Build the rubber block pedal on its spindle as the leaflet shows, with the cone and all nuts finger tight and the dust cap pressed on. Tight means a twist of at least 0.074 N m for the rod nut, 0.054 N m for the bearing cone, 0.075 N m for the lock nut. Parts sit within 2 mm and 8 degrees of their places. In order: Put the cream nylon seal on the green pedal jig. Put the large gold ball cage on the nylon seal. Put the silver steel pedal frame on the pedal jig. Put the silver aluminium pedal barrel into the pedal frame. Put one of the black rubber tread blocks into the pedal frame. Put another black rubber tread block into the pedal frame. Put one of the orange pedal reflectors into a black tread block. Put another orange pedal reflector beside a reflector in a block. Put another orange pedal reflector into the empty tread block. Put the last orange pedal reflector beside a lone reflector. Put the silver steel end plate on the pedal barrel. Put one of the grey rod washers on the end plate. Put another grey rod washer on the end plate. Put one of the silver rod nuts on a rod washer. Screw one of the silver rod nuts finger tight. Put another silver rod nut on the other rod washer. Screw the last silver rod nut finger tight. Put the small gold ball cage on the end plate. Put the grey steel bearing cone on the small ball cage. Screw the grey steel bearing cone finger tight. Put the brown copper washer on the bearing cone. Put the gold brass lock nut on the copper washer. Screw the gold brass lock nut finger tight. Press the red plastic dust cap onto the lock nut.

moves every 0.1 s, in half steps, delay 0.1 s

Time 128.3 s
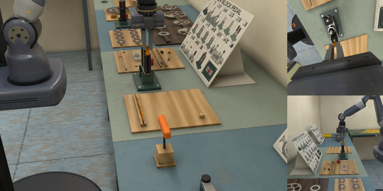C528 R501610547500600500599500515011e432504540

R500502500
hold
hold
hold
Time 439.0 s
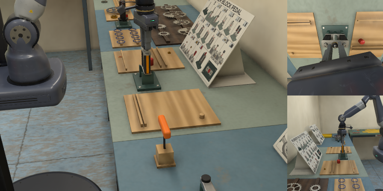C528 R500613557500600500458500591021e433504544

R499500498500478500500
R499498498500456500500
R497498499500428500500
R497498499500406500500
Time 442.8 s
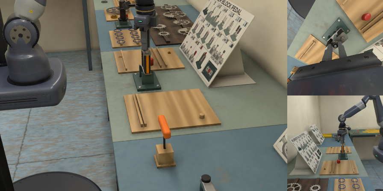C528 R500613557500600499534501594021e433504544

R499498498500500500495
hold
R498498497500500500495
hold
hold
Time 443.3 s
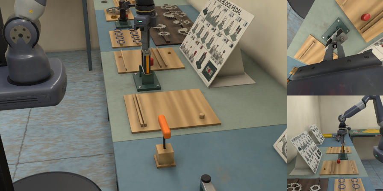C528 R500613557500600500534500594015e433504544

hold
R498498497498512501500
R498500497498534501500
R499500498500560500500
R499498498500582500500
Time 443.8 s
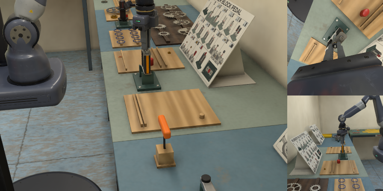C528 R500613557500600500550500587015e433504544

R499498498500596500500
R499498498500602500500
R498498497500590500500
R498498497500570500500
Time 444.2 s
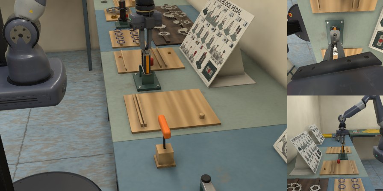C528 R500613557500600500595500533015e433504544

R498498497500544500500
R498498497500520500500
hold
hold
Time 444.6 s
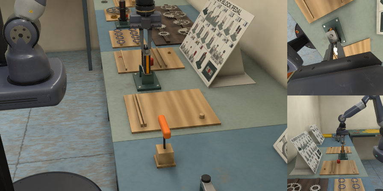C528 R500613557500600500600500505015e433504544

R498498497500520500500
R498498497500546500500
R498498497500570500500
R498498497500590500500
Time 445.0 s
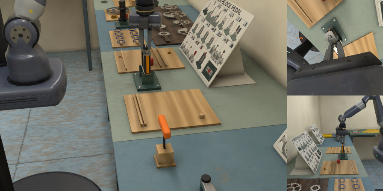C528 R500613557500600500598500481015e433504544

R499498498500600500500
R499498498498600501500
R498498497500580500500
R498498497500558500500
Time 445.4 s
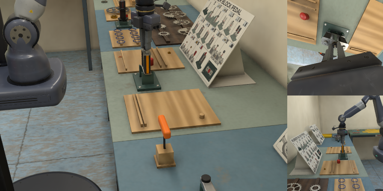C528 R500613557500600500567500426015e433504544

R498498497500530500500
R498498497500510500500
hold
hold
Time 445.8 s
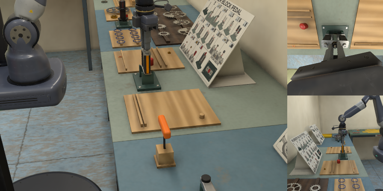C528 R500613557500600500544500410015e433504544

R499498498500522500500
R499498498500546500500
R499498498500572500500
R499496498500592500500
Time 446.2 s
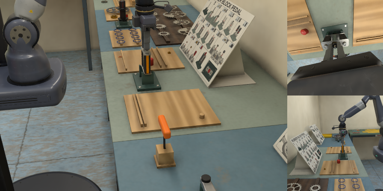C528 R500613557500600500521500402015e433504544

R499498498500600500500
R499498498500600500505
R498498497500582500500
R498500497500558500505
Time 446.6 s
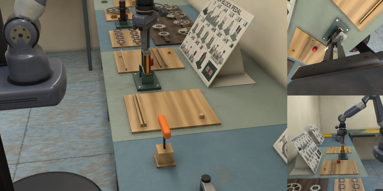C528 R500613557500600500451500413015e433504544

R498500497500530500500
R498500497500512500500
hold
hold
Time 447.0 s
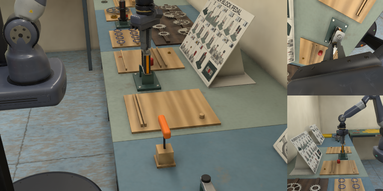C528 R500613557500600500435500424015e433504544

R499500498500518500500
R499500498500542500500
R497500499500566500500
R497498499500582500500
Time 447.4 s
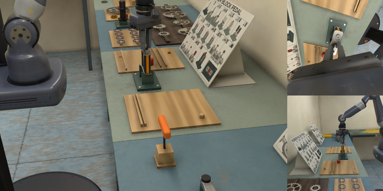C528 R500613557500600500420500440016e433504544

R499498498500590500500
R498498497500588500500
R498498497500572500500
R496500498500552500500
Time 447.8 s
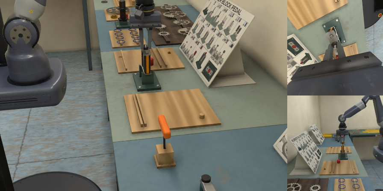C528 R500613557500600500400500501016e433504544

R497500499500528500500
hold
R497500499501502502500
hold
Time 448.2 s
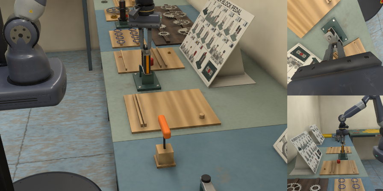C528 R500613557501600500402501518016e433504544

hold
R497498499500520500504
R496498498500542500500
R497498499500550500500
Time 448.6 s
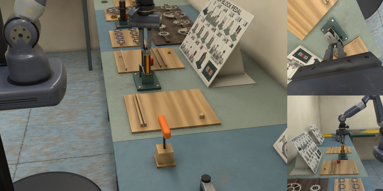C528 R500613557500600500404500529016e433504544

R499498498500548500500
R499498498498530501500
hold
hold
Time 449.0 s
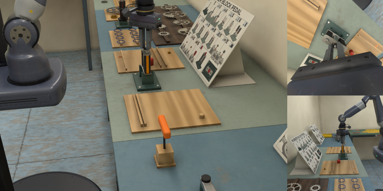C528 R500613557500600500416500554015e433504544

R497498499502524499504
R497498499502546499500
R497498499500554500500
R498498501500550500500
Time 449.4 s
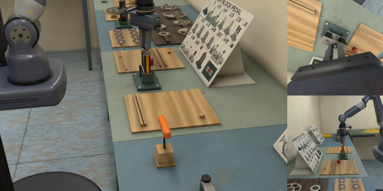C528 R500613557500600500426500567015e433504544

R500498500500530500504
R499498498500512500500
hold
hold
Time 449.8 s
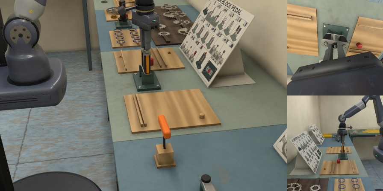C528 R500613557500600500444500583016e433504544

hold
hold
R497498499500500500515
R497498499500500500506
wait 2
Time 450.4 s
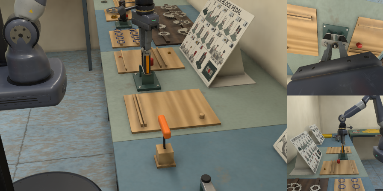C528 R499613557500600500444500583028e433504544

hold
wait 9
R501494497
R501486497
R500474500
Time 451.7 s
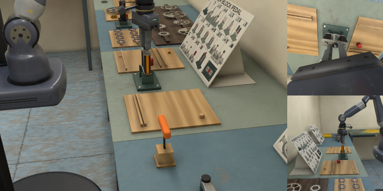C528 R500613557500600500444500583022e432504544

R499468503500496500500
R496470508500488500500
R492478513500480500500
R488488518500474500500
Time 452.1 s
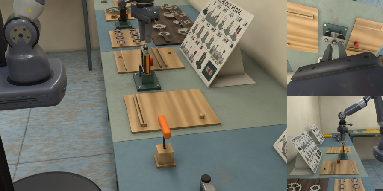C528 R499606558500600500439500579022e429503544

R487496521500470500500
R487502521500468500500
R489502519501466502500
R490502521501466502500
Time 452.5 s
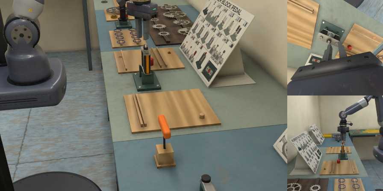C528 R497606563500600500422501563022e427502545

R490502521500468500500
R488500522500468500500
R487498523500468500500
R487500521502468499500
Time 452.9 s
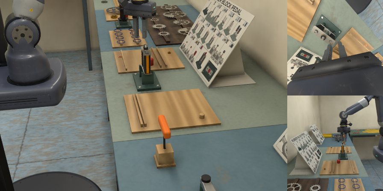C528 R495606568500600500409500541022e427502546

R489502519502468499500
R490502521500466500500
R488502522500466500500
R488502522500468500500
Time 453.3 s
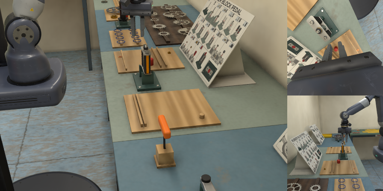C528 R492607573500600500401500517022e426502548

R487504521500468500500
R487506523501468502500
R486508526501468502500
R486510526500468500500
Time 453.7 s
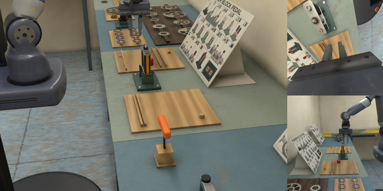C528 R490608578500600500400500492022e425502550

R486512526500466500500
R486514526500466500500
R485516527502468499504
R485516527502468499500
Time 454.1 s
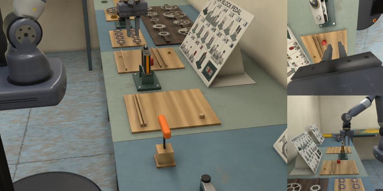C528 R487611585500600500406500467022e426503552

R483516526500468500500
R483516526500468500500
R482514527501468502505
R483516526501468502500
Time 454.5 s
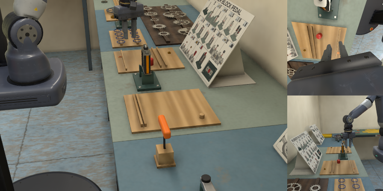C528 R483615591500600500417500445027e427504555

R486516526500466500497
R486516529500466500500
R484516530500468500500
R487516528502468499500
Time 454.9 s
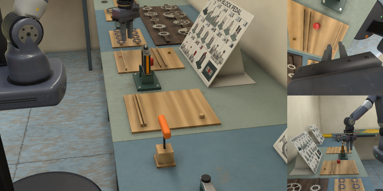C528 R481618596500600500431500427024e428505559

R489516527502468499500
R486516526501468502500
R485514527501466502505
R485512527500466500500
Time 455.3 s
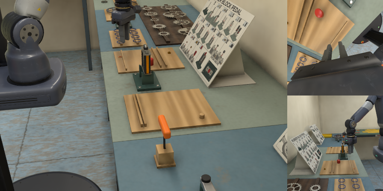C528 R477622604500600500454500411024e429507563

R485512527500468500500
R483514526500468500497
R483516526502468499500
R485518527502468499500
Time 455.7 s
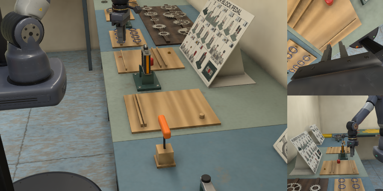C528 R474625609500600499475499403025e429508568

R485518527500468500500
R486516526500468500500
R487514523501470502500
R488518518501476502504
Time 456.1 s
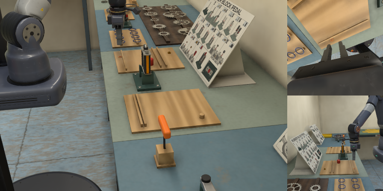C528 R471630616500600500502500400026e430510572

R490522514500480500500
R494530509500488500500
R498536504502496499497
R499532498
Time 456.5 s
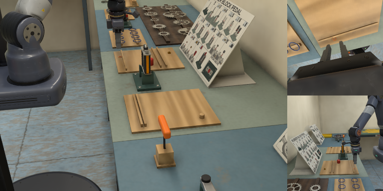C528 R469636619500600500515500401029e432513577

R498524497500500500500
R499516496
R501512497
R501508497
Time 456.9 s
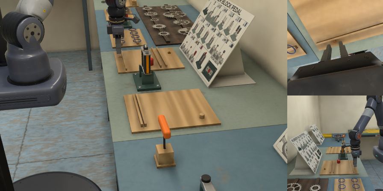C528 R469641619500600500515500401027e434516579

R499506498
R499504498
R501504497
hold
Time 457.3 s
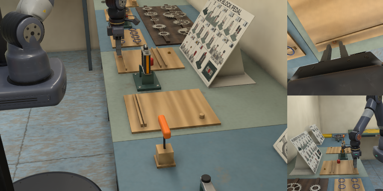C528 R469642619500600500515500401027e435517580

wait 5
R500500500
R500502500
R499504498
R500506500
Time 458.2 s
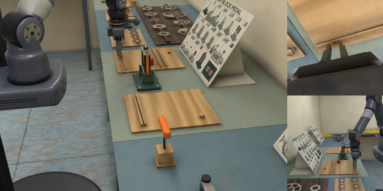C528 R470643619500600500515500401027e435518581

R500508500
R500508500
R499508498
R499510496
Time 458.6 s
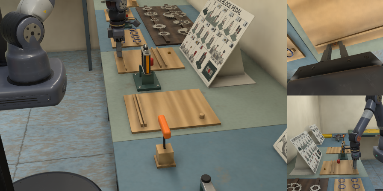C528 R470645620500600500515500401027e436519582

R499508496
R499504498
R499502498
hold
hold
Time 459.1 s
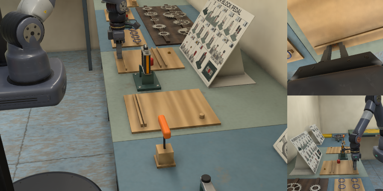C528 R470647620500600500515500401026e437520582

R499502498500500500497
hold
R499502498500500500497
hold
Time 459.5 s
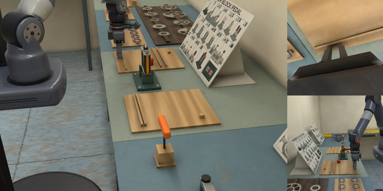C528 R470647620500600500515500401023e437520582

R499502498500500500497
hold
R499502498500500500497
hold
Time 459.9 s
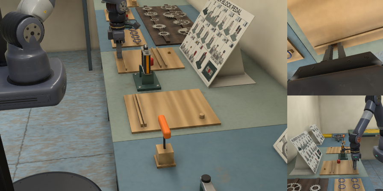C528 R470647620500600500515500401015e437520582

R499502498500500500497
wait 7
R499498496
R499496496
R501488497
R499480498
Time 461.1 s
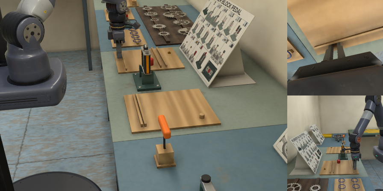C528 R470647619500600500515500401015e437519582

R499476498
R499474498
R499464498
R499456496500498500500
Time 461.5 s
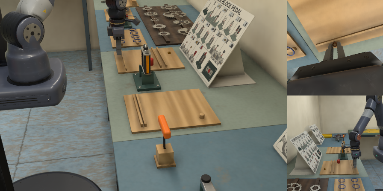C528 R470642620500600500515500401015e435517580

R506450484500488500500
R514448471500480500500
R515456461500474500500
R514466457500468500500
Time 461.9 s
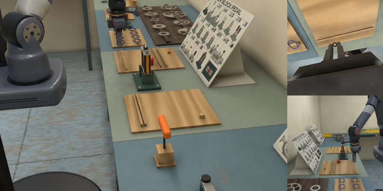C528 R471631617500600500523500403015e431512574

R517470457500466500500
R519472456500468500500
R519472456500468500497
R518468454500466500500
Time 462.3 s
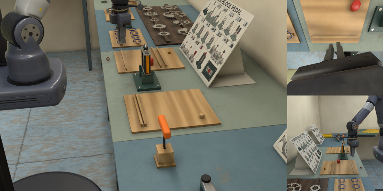C528 R475625607500600500546500411012e429508566

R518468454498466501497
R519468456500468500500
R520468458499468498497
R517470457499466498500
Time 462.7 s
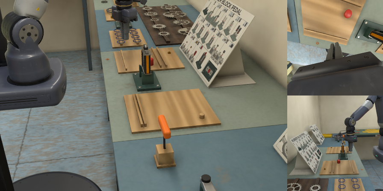C528 R479619599499600500565501424003e427505559

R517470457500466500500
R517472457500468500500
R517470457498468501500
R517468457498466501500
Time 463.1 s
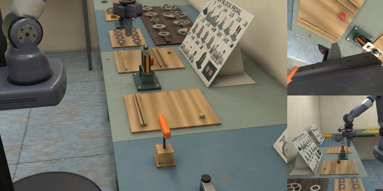C528 R483611589500600501584500445000e425502554

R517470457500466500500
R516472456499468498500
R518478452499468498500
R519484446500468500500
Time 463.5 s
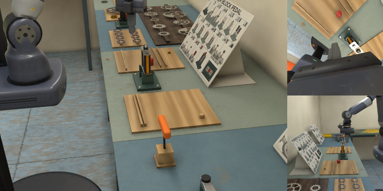C528 R487605579500600500595500468000e422501549

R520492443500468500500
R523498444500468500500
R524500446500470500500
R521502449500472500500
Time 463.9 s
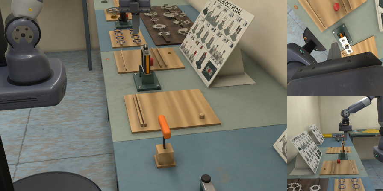C528 R491603569500600500599500490000e423501545

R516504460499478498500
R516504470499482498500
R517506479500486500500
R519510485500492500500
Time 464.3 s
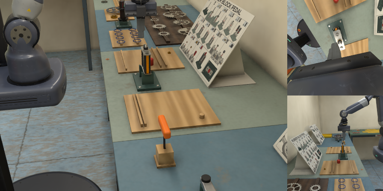C528 R496604559500600500600500509000e425501543

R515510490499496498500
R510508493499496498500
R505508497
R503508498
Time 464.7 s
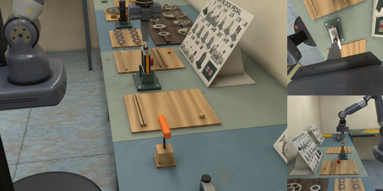C528 R500606556500600500599500516000e429503543

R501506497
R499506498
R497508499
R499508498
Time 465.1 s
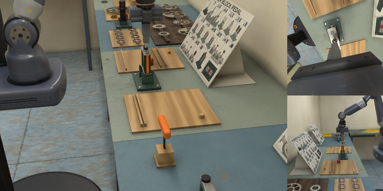C528 R500608556500600500599500516000e430503543

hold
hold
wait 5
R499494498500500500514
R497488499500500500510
